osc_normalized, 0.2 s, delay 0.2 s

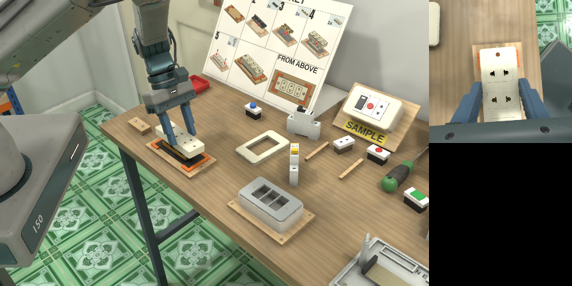R 384 236 67, 21 -32 -92, -70 -71 8, 46. Camera 551 -530 636, -10 79 -61, 99 5 -9

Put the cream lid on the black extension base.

[-0.015, 0.013, -0.011, 0.000, 0.000, 0.000, 0.28]
